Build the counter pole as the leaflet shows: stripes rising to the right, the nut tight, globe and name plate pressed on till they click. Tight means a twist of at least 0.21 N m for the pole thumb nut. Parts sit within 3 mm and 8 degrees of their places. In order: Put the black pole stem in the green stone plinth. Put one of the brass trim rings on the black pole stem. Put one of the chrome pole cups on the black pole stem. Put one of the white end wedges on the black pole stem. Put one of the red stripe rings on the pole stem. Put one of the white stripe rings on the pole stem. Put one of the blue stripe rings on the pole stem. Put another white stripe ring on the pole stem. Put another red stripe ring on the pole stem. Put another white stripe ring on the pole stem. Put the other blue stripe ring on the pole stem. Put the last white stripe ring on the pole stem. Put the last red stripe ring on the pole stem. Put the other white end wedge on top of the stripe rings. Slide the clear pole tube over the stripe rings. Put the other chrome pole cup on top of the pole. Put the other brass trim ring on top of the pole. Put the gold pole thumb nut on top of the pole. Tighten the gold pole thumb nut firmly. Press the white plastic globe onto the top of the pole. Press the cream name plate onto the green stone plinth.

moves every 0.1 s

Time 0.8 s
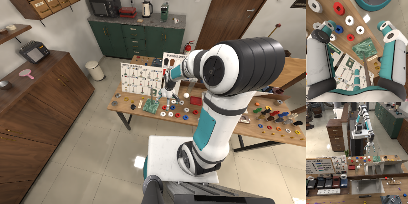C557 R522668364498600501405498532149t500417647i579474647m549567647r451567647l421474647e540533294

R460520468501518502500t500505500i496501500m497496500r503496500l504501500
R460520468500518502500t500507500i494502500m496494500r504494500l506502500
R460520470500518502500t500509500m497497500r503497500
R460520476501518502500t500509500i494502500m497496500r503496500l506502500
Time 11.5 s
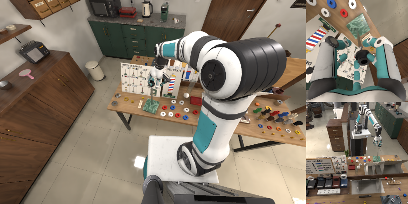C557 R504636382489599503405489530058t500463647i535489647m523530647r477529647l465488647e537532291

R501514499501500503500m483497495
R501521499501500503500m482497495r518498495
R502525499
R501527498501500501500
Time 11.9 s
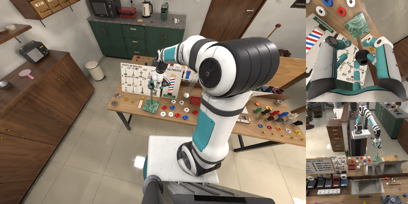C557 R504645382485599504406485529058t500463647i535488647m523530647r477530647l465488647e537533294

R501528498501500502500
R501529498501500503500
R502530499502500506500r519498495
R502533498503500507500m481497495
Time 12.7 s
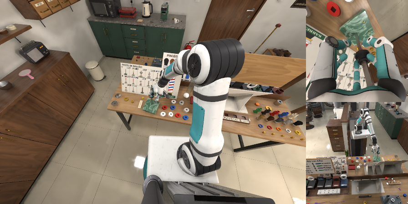C557 R504675382475597508408474529058t500463647i535488647m522530647r477529647l465488647e535540309

R501543499
R501542499m480497495
R501542499
R501541499
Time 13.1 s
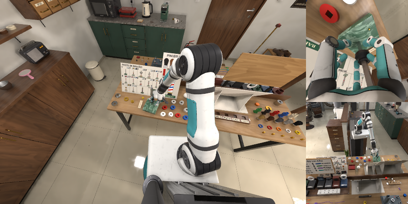C557 R504694382475597508408474529058t500463647i535488647m523530647r478530647l465488647e533550320

R501536499r520499495
R501529500
R501518499m479497494r521498495
R501509499t500498500i502500500m480499495r520500495l498500500
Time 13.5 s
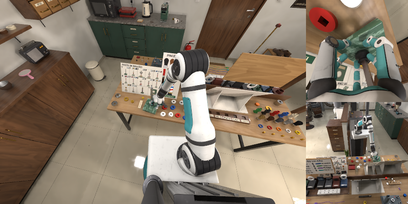C557 R504707382475597507408474529058t500463647i535488647m523530647r478530647l465488647e531558328

R504504498t500495500i505499500m482502495r518503495l495499500
R507502497t500492500i508498500m485506495r515507495l492498500
R508501496t500490500i510497500m488509496r512510496l490497500
R507501497t500489500i511496500m491511496r509511496l489496500
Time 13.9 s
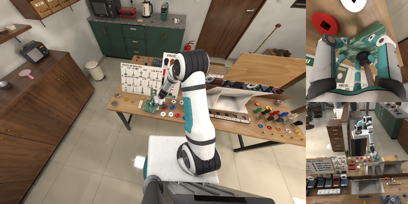C557 R506709381475596508408474528072t500455647i541487646m523537646r478538646l458487647e532558329

R507501497i509496500m493509497r508509497l490496500
R506501497t500501500i504497500m490504497r511504497l496497500
Rt500499500i505497501m493502499r508503499l495496501
Rt500496499i507497500m496504499r505504499l492494500
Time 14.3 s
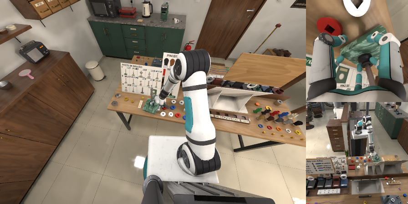C557 R508709381475596508408474528085t500450647i548485646m523545645r478547645l453487646e533558329

Rt500491500i511495500m500507500r501506500l487492500
Ri511495500m501507500r500505500l486491500
Ri507497500m503505501r499504500l487492501
Rt500499500i500501500m504503501r498503500l497498500
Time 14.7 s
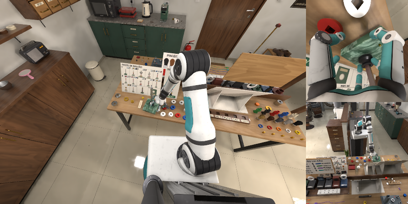C557 R508709380475596508408474529098t500442647i559480646m526551645r476551645l440479646e533558329

Ri497502500m504502501r497502501l503502500
Rt500497500i499501500m506502501r494503501l503503500
Rt500496500i502500500m508500501r490500501l500501501
Rt500496500m507499500r491498500
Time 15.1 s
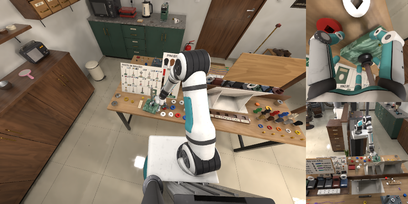C557 R508709380475596508408474529106t500440647i558481646m532553647r470553646l442481646e533558329

Rm505498500l499500500
Rm502499500
Rr499499500
hold
hold
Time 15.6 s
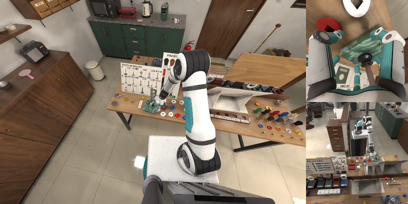C557 R508709380475596508408474529109t500437647i559481646m537551647r463551646l441481647e533558329

R506495498
R512490496
R519483492
R522479488
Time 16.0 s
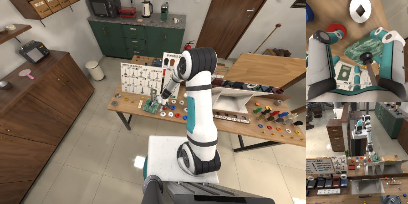C557 R514704378475596508408474529109t500437647i560481646m537551647r463551646l441481647e536555326

R516478482
R503482475
R487487467
R475491462
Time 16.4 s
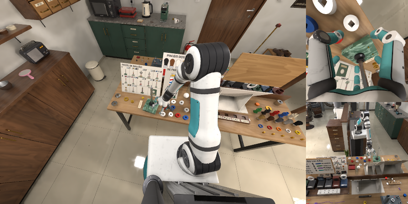C557 R512698367475596508408474529109t500437647i560481646m537551647r463551646l441481647e537547318

R468493464
R465494472499501500500
R460495487499503499500
R457497501499506498500
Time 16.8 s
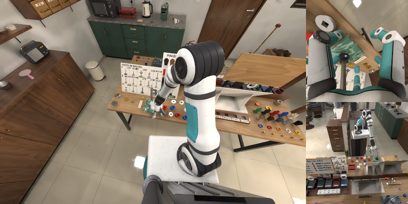C557 R496696358477597508408475532109t500437647i560481646m537551647r463550646l441481647e528543311

R458498510498509498500
R463498514498510497500
R465498515498511497500
R463498515498512496500
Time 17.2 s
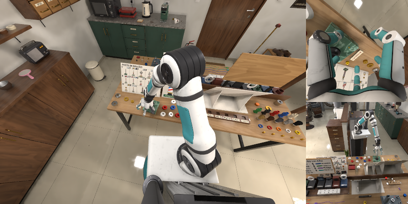C557 R480695364483598508413481546109t500437647i560481646m537551647r463550646l441481647e519547312

R460498517498513496500
R462499522498515496500
R469501527497516496500
R482503536496516496500
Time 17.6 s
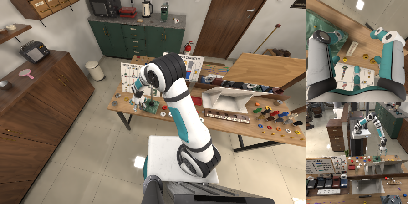C557 R465696375492599507424489564109t500437647i560481646m537551647r463550646l441481647e509554315

R495504544496516496500
R504504548496516496500
R507504546496515496500
R507504536497511497500
